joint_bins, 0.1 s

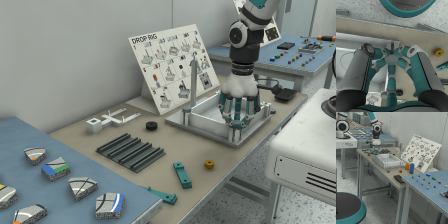R joints 17 9 144 0 27 -61, 356 -93 79, 0 0 -100, 72 70 0, 24, tips 0 -21 145, 19 -6 145, 11 16 146, -12 16 146, -20 -7 146. Torso joints 626. Base. Camera 36 642 471, 56 -71 -42, -79 -62 0

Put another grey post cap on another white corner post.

128 129 128 128 127 128 15 128 128 128 128 128 128 128 128 128 128 128 128 128 128 128 128 128 128 128
